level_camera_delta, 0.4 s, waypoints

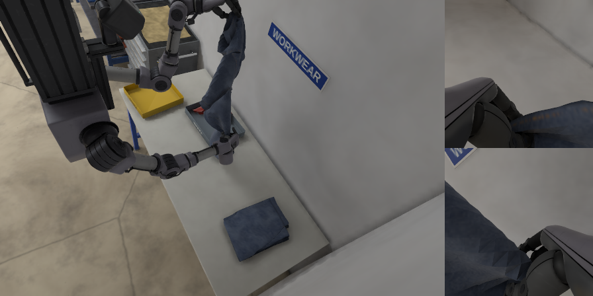R 214 1230 969, -39 45 80, 89 -2 45, 27, tips 15 32 125, 25 99 126, 5 50 126, -11 50 122, -28 49 110. L 150 573 1039, 90 42 -5, -42 91 2, 3, tips 14 -32 124, 21 -50 126, 5 -50 127, -11 -46 121, -28 -48 109. Base. Camera 2415, 13 81 57, 99 -16 0

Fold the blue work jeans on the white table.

R500500500500500500483t500509500i501504498m500497499r500497500l500500500 L500498500500500499497t505461481i498522489m500514492r500504498l500499500
